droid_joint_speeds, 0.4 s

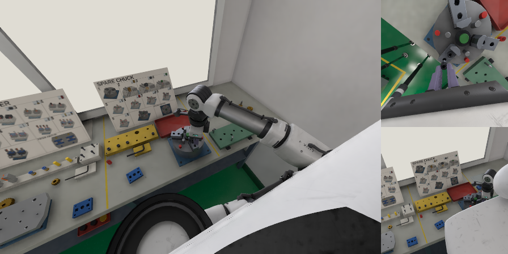R joints 102 94 -79 132 100 -95 -23, 525 -202 1007, 0 0 -100, 81 -59 0, 13. Torso joints 680. Base. Head -26 49. Camera 241 -34 1469, 60 -29 -75, -44 -90 0

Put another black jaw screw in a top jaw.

[0.00, -0.02, -0.04, 0.01, -0.05, 0.02, 0.00, 1.00, 0.000, 0.000, 0.000, 0.000, 0.00, 0.00]
